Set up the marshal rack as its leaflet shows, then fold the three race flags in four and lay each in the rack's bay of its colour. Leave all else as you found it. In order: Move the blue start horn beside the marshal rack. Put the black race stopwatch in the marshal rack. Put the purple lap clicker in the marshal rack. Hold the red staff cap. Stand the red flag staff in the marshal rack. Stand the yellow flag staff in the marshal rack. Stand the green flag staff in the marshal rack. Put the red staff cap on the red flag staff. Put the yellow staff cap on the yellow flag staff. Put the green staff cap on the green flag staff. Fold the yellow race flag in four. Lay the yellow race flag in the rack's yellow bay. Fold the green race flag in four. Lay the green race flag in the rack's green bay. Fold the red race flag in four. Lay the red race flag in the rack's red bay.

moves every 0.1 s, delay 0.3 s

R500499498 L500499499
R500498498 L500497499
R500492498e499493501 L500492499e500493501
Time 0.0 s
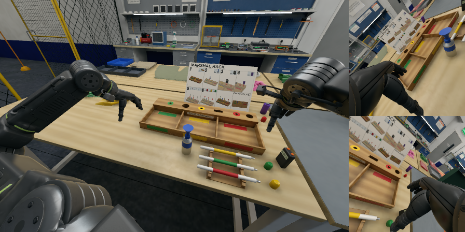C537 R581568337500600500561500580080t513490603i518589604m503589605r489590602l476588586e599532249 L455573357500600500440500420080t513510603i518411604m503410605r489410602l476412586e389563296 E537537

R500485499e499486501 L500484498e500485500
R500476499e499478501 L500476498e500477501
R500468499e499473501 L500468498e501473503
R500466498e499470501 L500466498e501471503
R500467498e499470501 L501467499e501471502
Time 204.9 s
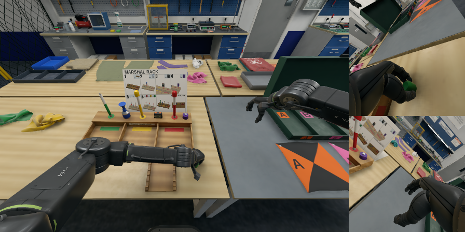C546 R585598352500600500499500600060t512503604i520576605m505575605r491534555l482532550e622547263 L526654322499600499424499435021t513480604i520448605m505445606r492466555l482467550e434593301 E500545

Lt501492499i499501499m500504499
Lt501491499i499502499r500500497l500500498
Lm500503498
Lt500492498i499504498m500504498
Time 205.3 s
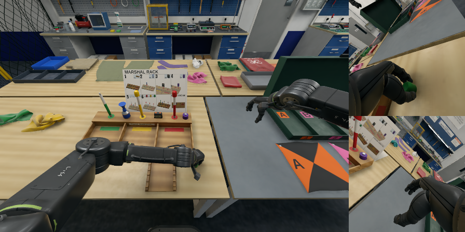C546 R585598352500600500499500600060t512503604i520576605m505575605r491534555l482532550e622547263 L526654322499600499424499435020t513480604i520450606m505446606r492466555l482467550e434593301 E500545

Lt500490498i499505498m500505498r500500498l501500498
Lr500500498
Lt501489497i499506498m500507498r500500498l501500498
Lr500500498l500500498
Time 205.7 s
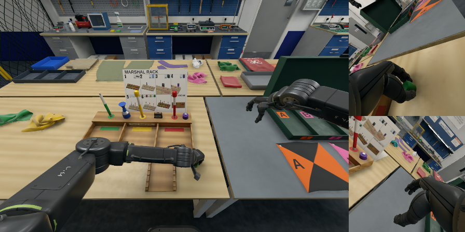C546 R585598352500600500499500600060t512503604i520576605m505575605r491534555l482532550e622547263 L526654322499600499424499435018t513479604i520450605m505446605r492466552l482467548e434593301 E500545

Lt501488497r500500498
L499498499i499507498r500500498l500500498
L500488499r500499498l500499499
L500475499t500487497m499507497l500499499
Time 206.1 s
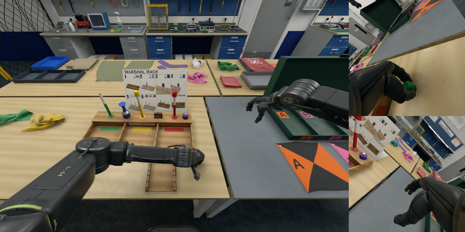C546 R585598352500600500499500600060t512503604i520576605m505575605r491534555l482532550e622547263 L526654322499600499424499435017t513479604i520450605m506447605r492466550l482467545e434593301 E500545

L499463499501498499500
L496456499501496500500r499499499l500499499
L488455502500493500500t501485496
L478456507500490500500i499507498m500508497e482478507
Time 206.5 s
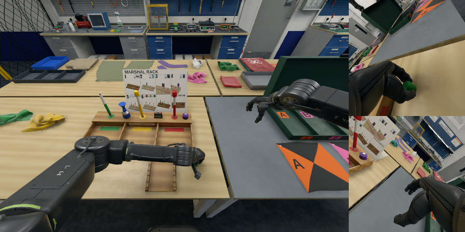C546 R585598352500600500499500600060t512503604i520576605m505575605r491534555l482532550e622547263 L526648322499600500424499435017t512479604i520450605m505447605r492465548l482466544e433590302 E500545

L463459512500488500500r500499499
L451462516500487500500l500499500
L442467518500487500500
L439472519500488500500
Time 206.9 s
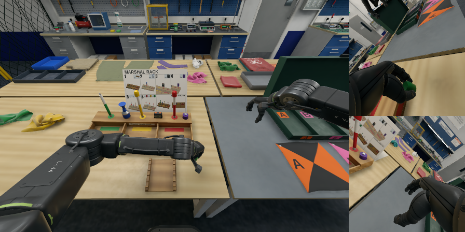C546 R585598352500600500499500600060t512503604i520576605m505575605r491534555l482532550e622547263 L521634324500600500431500428017t512478604i520451605m505447605r491464547l482465543e428584304 E500545

L437474520500488500500e451478485
L436475522500488500500e452475483
L437473523500487500500
L439473523500487500500
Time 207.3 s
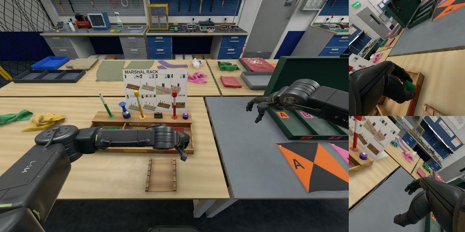C546 R585598352500600500499500600060t512503604i520576605m505575605r491534555l482532550e622547263 L503624330500600500441500419017t512478604i520451605m505447605r491464547l482465543e413578301 E500545

L441473523500487501500
L442473522500486501500
L442473522500486501500
L442473522500486500500
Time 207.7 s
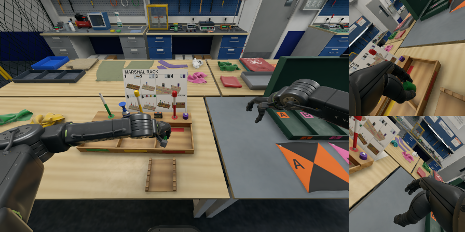C546 R585598352500600500499500600060t512503604i520576605m505575605r491534555l482532550e622547263 L484616337500600500453501412017t512478604i520451605m505447605r491464547l482465543e399571295 E500545

L443473521500486500500
L444474519500487500500
L444475520500486500500e480481480
L445475521500487501500e483483482
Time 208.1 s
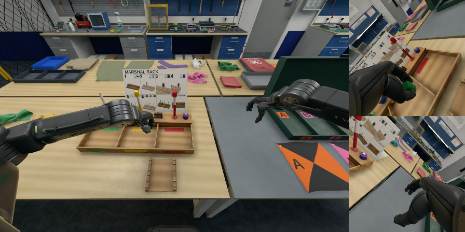C546 R585598352500600500499500600060t512503604i520576605m505575605r491534555l482532550e622547263 L466608345500600500467500406017t512478604i520451605m505447605r491464547l482465543e389565287 E500545

L445476523500486501500
L446478524500486501500
L445480525500486500500
L445482527501487500500
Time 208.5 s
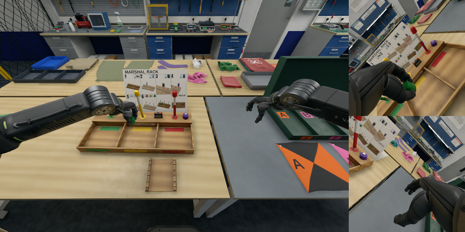C546 R585598352500600500499500600060t512503604i520576605m505575605r491534555l482532550e622547263 L448600352500600500481500402017t512478604i520451605m505447605r491464547l482465543e383560281 E500545

L447485529501487500500
L450489532501487500500
L451493536500488501500
L452494540500489501500
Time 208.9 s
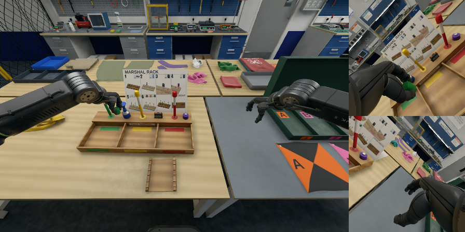C546 R585598352500600500499500600060t512503604i520576605m505575605r491534555l482532550e623547263 L431594361500600500496500400017t512478604i520451605m505447605r491464547l482465543e381558278 E500545

L452495545500491501500e515495521
L453495548501492501500
L455495551501492501500
L459495551502492501500
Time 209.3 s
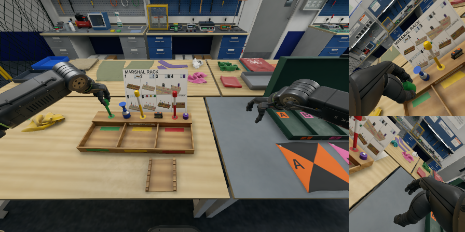C546 R585598352500600500499500600060t512503604i520576605m505575605r491534555l482532550e623547263 L416592373500600499508499400017t512478604i520451605m505447605r491464547l482465543e384557282 E500545

L467496546501491501500
L476498538501492501500
L485502527501494501500
L492505518
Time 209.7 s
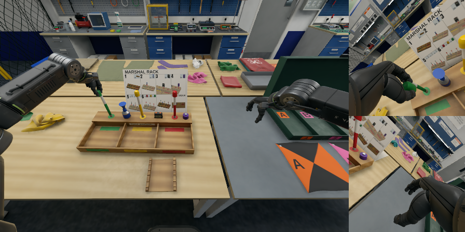C546 R585598352500600500499500600060t512503604i520576605m505575605r491534555l482532550e623547263 L402591389501600499517499401017t512478604i520451605m505447605r491464547l482465543e393556292 E500545

L497507510
L499507505
L500505502
L500503500501500501500
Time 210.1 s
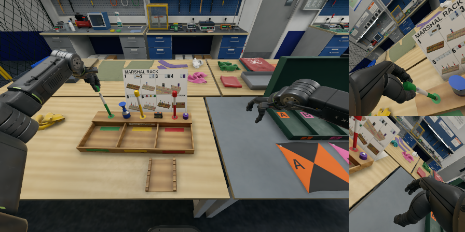C546 R585598352500600500499500600060t512503604i520576605m505575605r491534555l482532550e622547263 L398592397500600499522499402017t512478604i520451605m505447605r491464547l482465543e401555299 E500545

hold
hold
hold
hold
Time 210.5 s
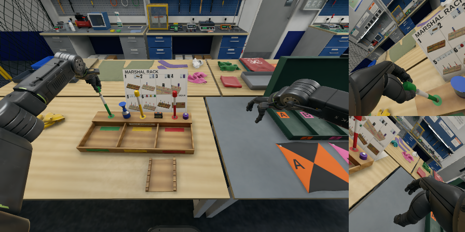C546 R585598352500600500499500600060t512503604i520576605m505575605r491534555l482532550e623547263 L398593398500600500522500402017t512478604i520451605m505447605r491464547l482465543e401556299 E500545

hold
hold
hold
L501499498
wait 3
L500499498
L500499497
L501500496
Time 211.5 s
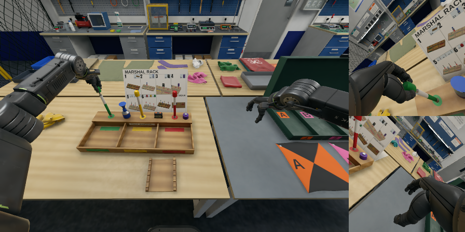C546 R585598352500600500499500600060t512503604i520576605m505575605r491534555l482532550e623547263 L398593398499600500522500402017t512478604i520451605m505447605r491464547l482465543e401556299 E500545

L501500496
L501500496
L501501497
L500502497
L500503497
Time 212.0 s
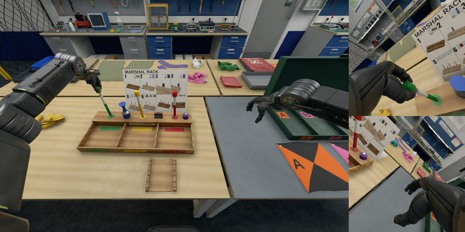C546 R585598352500600500499500600060t512503604i520576605m505575605r491534555l482532550e623547263 L398593397499600500522501402017t512478604i520451605m505447605r491464547l482465543e400556298 E500545

L500503497
L500503498
L500503498
L500503499t502484495i499506498
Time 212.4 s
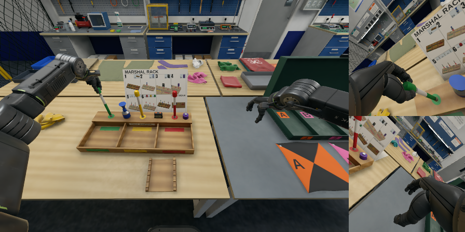C546 R585598352500600500499500600060t512503604i520576605m505575605r491534555l482532550e623547263 L398594397499600500522501402017t512478604i520451605m505447605r491464547l482465543e400557298 E500545

L500503499
L500504499
L500505499
L500499499
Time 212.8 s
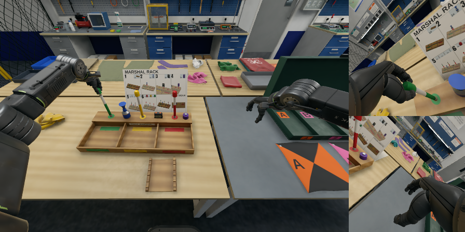C546 R585598352500600500499500600060t512503604i520576605m505575605r491534555l482532550e622547263 L398595397499600500522501402016t513478604i520451605m505447605r491464547l482465543e400557298 E500545

L499499499
hold
hold
hold
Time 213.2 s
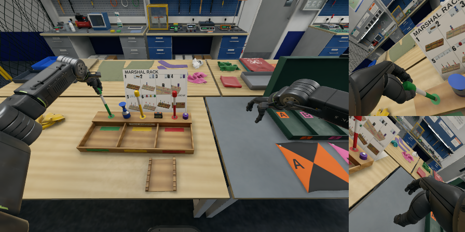C546 R585598352500600500499500600060t512503604i520576605m505575605r491534555l482532550e622547263 L398595397499600500522501402016t513478604i520451605m505447605r491464547l482465543e400557298 E500545

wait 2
L500499499
hold
L500498500
L500499500
L500500500t500485496
L500502499
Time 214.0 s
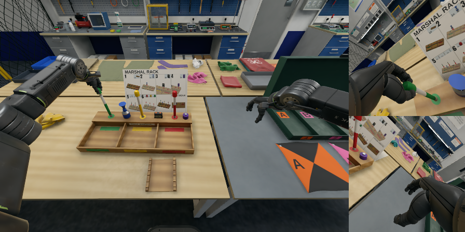C546 R585598352500600500499500600060t512503604i520576605m505575605r491534555l482532550e622547263 L398595397499600500522500402016t513478604i520451605m505447605r491464547l482465543e400557298 E500545

L500503499
L500503499
L500503499
L500502498
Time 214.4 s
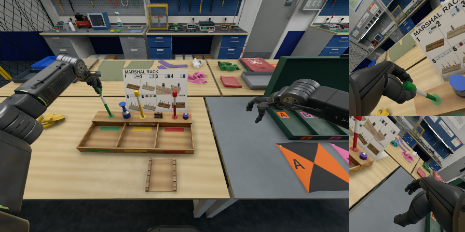C546 R585598352500600500499500600060t512503604i520576605m505575605r491534555l482532550e623547263 L398596397499600500522500402016t513478604i520451605m505447605r491464547l482465543e401557298 E500545

L500503498
L500503498
L500504498
L501504498
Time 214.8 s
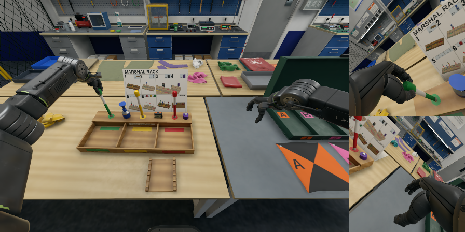C546 R585598352500600500499500600060t512503604i520576605m505575605r491534555l482532550e623547263 L398597397499600500522500402016t512478604i520451605m505447605r491464547l482465543e401558298 E500545

L501505498
L501505498
L500504498
L500505498
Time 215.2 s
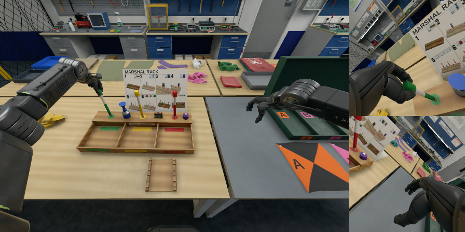C546 R585598352500600500499500600060t512503604i520576605m505575605r491534555l482532550e623547263 L398598397499600500522501402016t512478604i520451605m505447605r491464547l482465543e401558298 E500545

L500499499
hold
hold
hold
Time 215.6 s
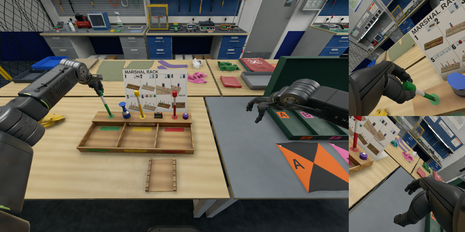C546 R585598352500600500499500600060t512503604i520576605m505575605r491534555l482532550e622547263 L399599398499600501522501402016t512478604i520451605m505447605r491464547l482465543e400559299 E500545

hold
hold
hold
L499498499
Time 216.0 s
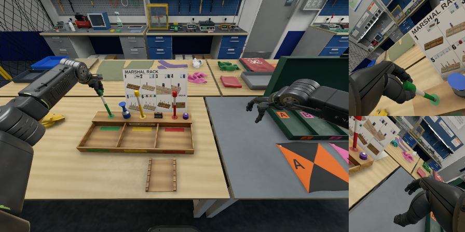C546 R585598352500600500499500600060t512503604i520576605m505575605r491534555l482532550e623547263 L399599397499600500522501402016t512478604i520451605m505447605r491464547l482465543e401559298 E500545

L499497499
L499496499
L499495498
hold
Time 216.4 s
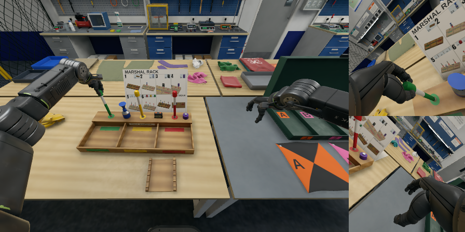C546 R585598352500600500499500600060t512503604i520576605m505575605r491534555l482532550e623547263 L399598398499600500522500402016t512478604i520451605m505447605r491464547l482465543e401559299 E500545

hold
hold
hold
hold
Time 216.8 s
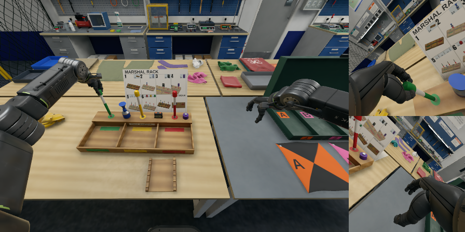C546 R585598352500600500499500600060t512503604i520576605m505575605r491534555l482532550e623547263 L398597397499600500522500402016t512478604i520451605m505447605r491464547l482465543e401558298 E500545

L500500498
L500501498
L500502498
L500503498
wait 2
L500500498
hold
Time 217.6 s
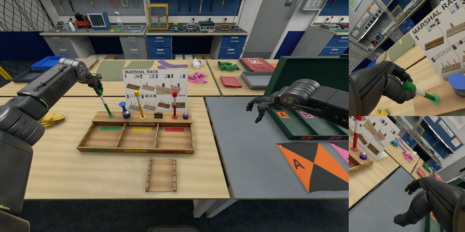C546 R585598352500600500499500600060t512503604i520576605m505575605r491534555l482532550e623547263 L398598397499600500522501402016t512478604i520451605m505447605r491464547l482465543e401559298 E500545

hold
Lt501489498i499504499m500506498
Lt500497500i500501500m500502500
Lt500501500i500499500m500499500
Lt500501500i500499500m500499500
Lt500502500i500498500m500498500
Lt500502500i500497500m500497500
Lt500505500i500492500m500493500r500500501l500500501
Lt500503500i500491500m500495500r500501504l500502502
Lt500501500r500503504l501502505
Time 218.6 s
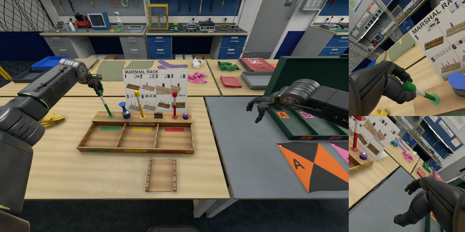C546 R585598352500600500499500600060t512503604i520576605m505575605r491534555l482532550e622547263 L398599397499600500522500402021t512481605i520449606m505445606r491464547l482465543e401559298 E500545

Lt500498500r500501504l500501503
Lt501500500i500497500m500498499r500500502
Lt500505500i500493500m500493499r500500502l500500501
hold
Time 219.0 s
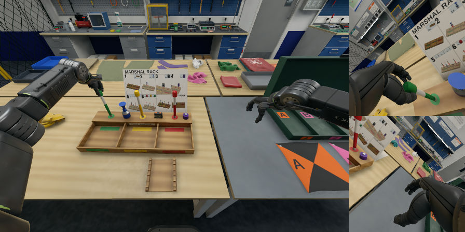C546 R585598352500600500499500600060t512503604i520576605m505575605r491534555l482532550e623547263 L398599397499600500522500402031t512484605i520440606m505440606r492466551l482467546e401559298 E500545

Lr500500502l501500501
Lr500500502l500500501
Ll500500501
Ll500500501
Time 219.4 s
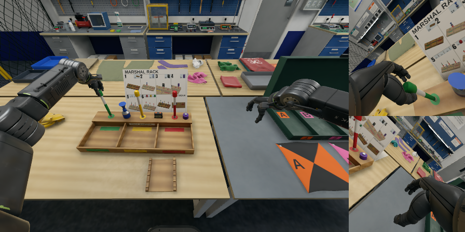C546 R585598352500600500499500600060t512503604i520576605m505575605r491534555l482532550e623547263 L398599397499600500522500402041t512487605i520434606m506434605r492466553l482467548e401559298 E500545

Lr500500501
Ll501500501
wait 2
L500493499t500501500l500501501
L500487500
L501480500
L501477498t500503500i500497500m500497500
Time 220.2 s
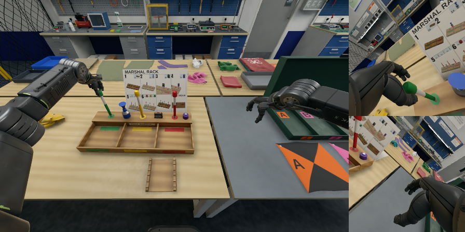C546 R585598352500600500499500600060t512503604i520576605m505575605r491534555l482532550e623547263 L398598397499600500522500402043t512488605i520433606m506433605r492466555l482467550e401559298 E500545

L501477492500502500500
L501481483500504500500i500497500
L502486467500507499500
L503489451499508499500t500503500i500498500m500498500
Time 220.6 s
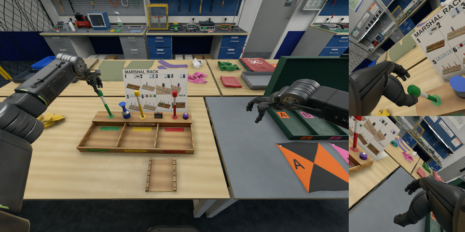C546 R585598352500600500499500600060t512503604i520576605m505575605r491534555l482532550e622547263 L399591397499600500521501402048t512491605i520430606m506430605r492466555l482467550e401556298 E500545

L504492439499508499500t500506500i500495500m500494500
L505494435499508499500e457500450
L506499437499508499500e463499450
L507504441499508499500m500499500e470499454
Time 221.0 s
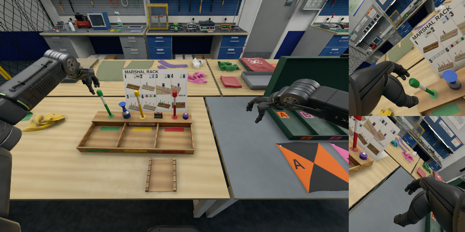C546 R585598352500600500499500600060t512503604i520576605m505575605r491534555l482532550e623547263 L400588383499600501513501401055t512495605i520427606m506426605r492466555l482467550e389556288 E500545

L506510444498508499500e475499456
L506516445498508499500
L506523446499507499500
L508528446499507499500
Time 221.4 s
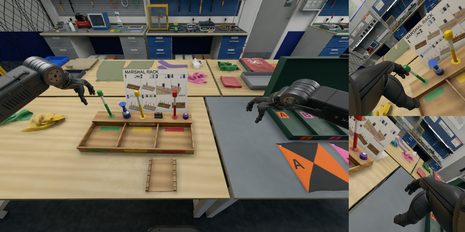C546 R585598352500600500499500600060t512503604i520576605m505575605r491534555l482532550e623547263 L401589367499600501506501400060t512497605i520425606m506424605r492466555l482467550e377556272 E500545

L509534448499507499500
L509537451499507499500
L507534459499506499500
L506528468499505499500
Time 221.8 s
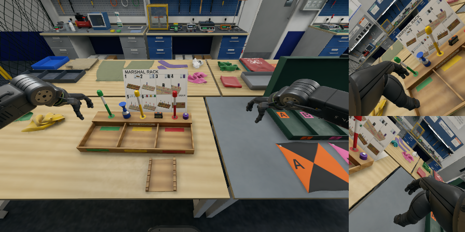C546 R585598352500600500499500600060t512503604i520576605m505575605r491534555l482532550e623547263 L404597350500600501498501400060t512497605i520425606m506424605r492466555l482467550e372556257 E500545

L503517480
L502509489
hold
hold
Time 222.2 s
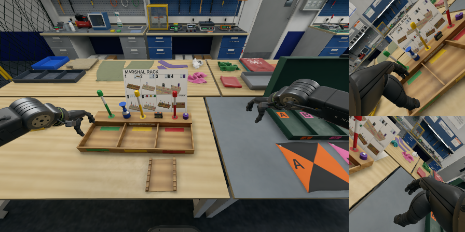C546 R585598353500600500499500600060t512503604i520576605m505575605r491534555l482532550e623547264 L405606339500600500492500400060t512497605i520425606m506424605r492466555l482467550e370555248 E500545

hold
hold
B500501500
B500504500
B500510500
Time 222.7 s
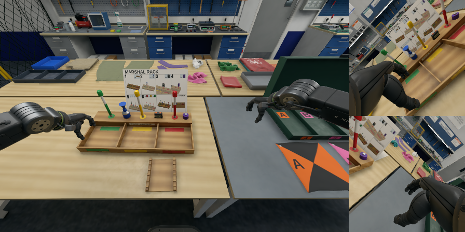C546 R585598352500600500499500600060t512503604i520576605m505575605r491534555l482532550e623547264 L406607338500600500492500400060t512497605i520425606m506424605r492466555l482467550e369555248 E500545

B500515500
B500521500
B500526501
B500531501
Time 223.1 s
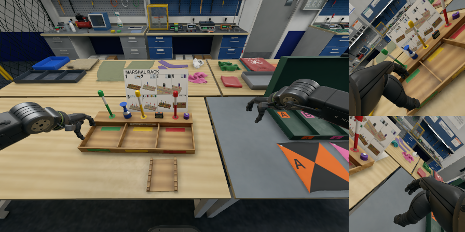C546 R585598353499600500499500600060t512503604i520576605m505575605r491534555l482532550e622547264 L405607338500600499492499400060t512497605i520425606m506424605r492466555l482467550e368555248 E500545

B500535501
B500540500
B500544500
B500549501
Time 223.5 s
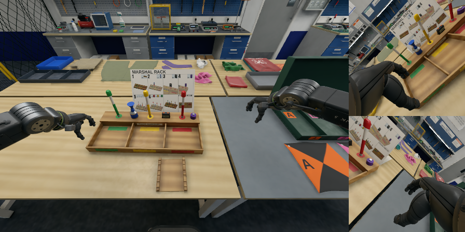C546 R585598352500600500499500600060t512503604i520576605m505575605r491534555l482532550e624547264 L405607338500600499492500400060t512497605i520425606m506424605r492466555l482467550e371555248 E500545

B500553501
B499557501
B499560501
B500563501
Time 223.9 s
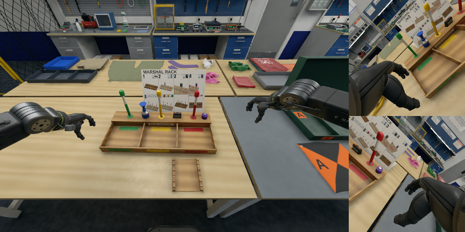C546 R585598352500600500499500600060t512503604i520576605m505575605r491534555l482532550e625547264 L405607338500600499492500400060t512497605i520425606m506424605r492466555l482467550e372555248 E500545

B500566501
B500569501
B500571501
B500573501
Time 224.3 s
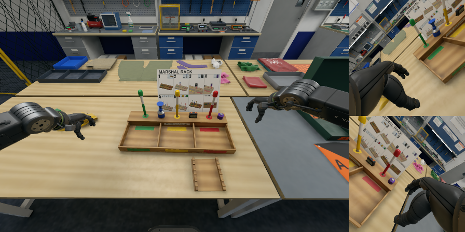C546 R585598353500600500499500600060t512503604i520576605m505575605r491534555l482532550e622547264 L405607338500600500492500400060t512497605i520425606m506424605r492466555l482467550e369555248 E500545

B499574502
B499575502
B500576501
B500576501
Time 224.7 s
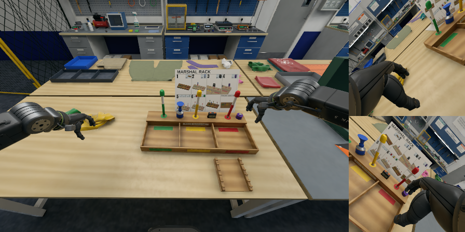C546 R585598352500600500499500600060t512503604i520576605m505575605r491534555l482532550e622547263 L406607338500600499492499400060t512497605i520425606m506424605r492466555l482467550e369555247 E500545

B500576501
B500576501
B500575501
B500574502
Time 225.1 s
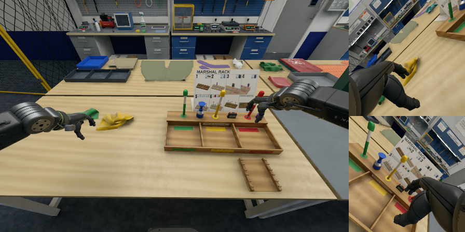C546 R585598352500600500499500600060t512503604i520576605m505575605r491534555l482532550e623547264 L406607338500600499492499400060t512497605i520425606m506424605r492466555l482467550e370555248 E500545

B499572502
B500571501
B500568501
B500566501
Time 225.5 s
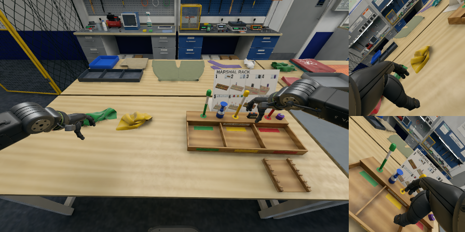C546 R585598352500600500499500600060t512503604i520576605m505575605r491534555l482532550e623547264 L406607338500600499492500400060t512497605i520425606m506424605r492466555l482467550e370555248 E500545

B499562501
B500559501
B500556501
B500552501
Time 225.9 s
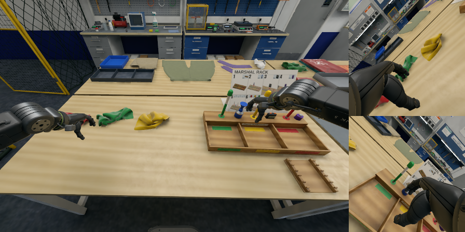C546 R585598352500600500499500600060t512503604i520576605m505575605r491534555l482532550e626547263 L406607338501600499492499400060t512497605i520425606m506424605r492466555l482467550e373555248 E500545

B500548501
B500543501
B500539500
B500534500
